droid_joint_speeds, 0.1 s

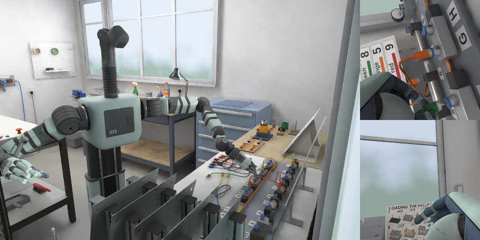R joints 147 124 58 120 37 -10 -53, 447 -387 320, 57 72 -41, 81 -37 46, 17, tips 13 19 105, 13 60 105, 5 37 62, -8 34 55. L joints 93 79 56 103 1 39 -132, 538 481 86, 36 66 -66, -91 41 -7, 2, tips 13 -30 104, 13 -52 106, 6 -38 54, -8 -36 47. Torso joints 790. Base. Camera 1168 -483 632, -75 61 -25, 63 78 -1

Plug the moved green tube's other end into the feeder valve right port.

[0.00, 0.00, 0.00, 0.01, 0.00, 0.00, 0.00, 0.79, 0.000, 0.000, 0.000, 0.000, 0.000, 0.000, 0.000, 0.000, 0.000, 0.000, 0.000, 0.000, -0.06, -0.03, -0.05, -0.04, -0.16, 0.00, -0.03, 1.00, 0.000, 0.000, 0.000, 0.000, 0.000, 0.000, 0.000, 0.000, 0.000, 0.000, 0.000, 0.000, 0.000, 0.000, 0.000, 0.00]
